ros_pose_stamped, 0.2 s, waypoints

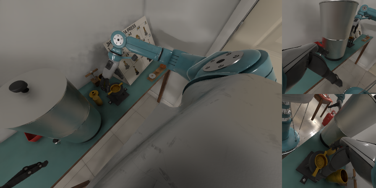R 465 -215 133, 0 0 -100, 0 100 0, 96, tips 15 -12 123, 21 105 124, 4 106 125. L 313 205 152, -22 -63 -75, -94 33 0, 96, tips 15 12 123, 21 -106 124, 4 -106 125. Base. Camera 128 -52 570, 35 -40 -85, -76 -65 0
right_pose: {position: {x: 0.4653, y: -0.2148, z: 0.1330}, orientation: {x: 0.000, y: -1.000, z: 0.000, w: 0.000}}
right_gripper: {position: 0.0960}
right_thumb: {thumb_x: 0.0153, thumb_y: -0.0119, thumb_z: 0.1231}
right_index: {index_x: 0.0210, index_y: 0.1055, index_z: 0.1243}
right_middle: {middle_x: 0.0040, middle_y: 0.1060, middle_z: 0.1251}
left_pose: {position: {x: 0.3129, y: 0.2046, z: 0.1517}, orientation: {x: 0.540, y: -0.762, z: 0.205, w: 0.292}}
left_gripper: {position: 0.0960}
left_thumb: {thumb_x: 0.0151, thumb_y: 0.0120, thumb_z: 0.1231}
left_index: {index_x: 0.0212, index_y: -0.1056, index_z: 0.1242}
left_middle: {middle_x: 0.0041, middle_y: -0.1062, middle_z: 0.1253}
base: {forward: 0.0000, left: 0.0000, turn_left: 0.000}

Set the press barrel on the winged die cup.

right_pose: {position: {x: 0.4849, y: -0.2148, z: 0.1399}, orientation: {x: -0.058, y: -0.998, z: -0.001, w: 0.000}}
right_gripper: {position: 0.0825}
right_thumb: {thumb_x: 0.0153, thumb_y: -0.0017, thumb_z: 0.1242}
right_index: {index_x: 0.0210, index_y: 0.0940, index_z: 0.1254}
right_middle: {middle_x: 0.0040, middle_y: 0.0929, middle_z: 0.1251}
base: {forward: 0.0000, left: -0.0002, turn_left: 0.000}
